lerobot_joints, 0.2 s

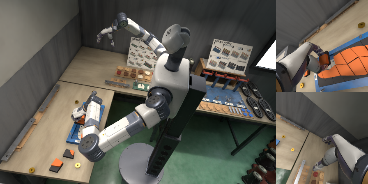R joints 73 62 -43 112 -112 95 -141, 538 -317 432, 0 0 -100, 100 0 0, 96, tips 15 -12 123, 21 106 124, 4 106 125, -13 107 122, -28 104 102. L joints 57 41 -85 111 27 -83 89, 516 156 106, -5 1 -100, -96 -26 5, 34, tips 15 -22 124, 24 -70 125, 7 -71 125, -10 -42 56, -22 -41 51. Torso joints 813. Camera 127 777 1066, 6 -73 -68, -96 -24 16
{"right_j1.pos": 72.5, "right_j2.pos": 62.2, "right_j3.pos": -43.2, "right_j4.pos": 112.2, "right_j5.pos": -112.2, "right_j6.pos": 94.6, "right_j7.pos": -140.9, "right_grip.pos": 100, "right_thumb_x.pos": 15.0, "right_thumb_y.pos": -12.0, "right_thumb_z.pos": 123.1, "right_index_x.pos": 21.1, "right_index_y.pos": 105.6, "right_index_z.pos": 124.2, "right_middle_x.pos": 4.0, "right_middle_y.pos": 106.2, "right_middle_z.pos": 125.3, "right_ring_x.pos": -12.5, "right_ring_y.pos": 106.7, "right_ring_z.pos": 121.6, "right_little_x.pos": -28.1, "right_little_y.pos": 104.4, "right_little_z.pos": 102.2, "left_j1.pos": 57.4, "left_j2.pos": 41.3, "left_j3.pos": -84.5, "left_j4.pos": 111.1, "left_j5.pos": 26.9, "left_j6.pos": -83.0, "left_j7.pos": 89.1, "left_grip.pos": 35, "left_thumb_x.pos": 15.2, "left_thumb_y.pos": -21.9, "left_thumb_z.pos": 124.2, "left_index_x.pos": 23.6, "left_index_y.pos": -69.8, "left_index_z.pos": 125.3, "left_middle_x.pos": 6.5, "left_middle_y.pos": -71.3, "left_middle_z.pos": 125.5, "left_ring_x.pos": -9.9, "left_ring_y.pos": -42.3, "left_ring_z.pos": 56.1, "left_little_x.pos": -21.5, "left_little_y.pos": -41.3, "left_little_z.pos": 50.9, "t1.pos": 813.4}

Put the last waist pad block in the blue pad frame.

{"right_j1.pos": 72.5, "right_j2.pos": 62.3, "right_j3.pos": -43.2, "right_j4.pos": 112.2, "right_j5.pos": -112.2, "right_j6.pos": 94.6, "right_j7.pos": -140.8, "right_grip.pos": 100, "right_thumb_x.pos": 14.9, "right_thumb_y.pos": -11.9, "right_thumb_z.pos": 123.1, "right_index_x.pos": 21.1, "right_index_y.pos": 105.6, "right_index_z.pos": 124.3, "right_middle_x.pos": 3.9, "right_middle_y.pos": 106.2, "right_middle_z.pos": 125.3, "right_ring_x.pos": -12.6, "right_ring_y.pos": 106.7, "right_ring_z.pos": 121.6, "right_little_x.pos": -28.1, "right_little_y.pos": 104.4, "right_little_z.pos": 102.2, "left_j1.pos": 56.4, "left_j2.pos": 40.1, "left_j3.pos": -84.9, "left_j4.pos": 110.1, "left_j5.pos": 25.7, "left_j6.pos": -83.1, "left_j7.pos": 90.1, "left_grip.pos": 20, "left_thumb_x.pos": 16.3, "left_thumb_y.pos": -38.8, "left_thumb_z.pos": 120.4, "left_index_x.pos": 22.7, "left_index_y.pos": -61.3, "left_index_z.pos": 123.4, "left_middle_x.pos": 5.5, "left_middle_y.pos": -61.8, "left_middle_z.pos": 122.2, "left_ring_x.pos": -10.4, "left_ring_y.pos": -41.8, "left_ring_z.pos": 56.7, "left_little_x.pos": -21.2, "left_little_y.pos": -41.3, "left_little_z.pos": 50.9, "t1.pos": 813.4}
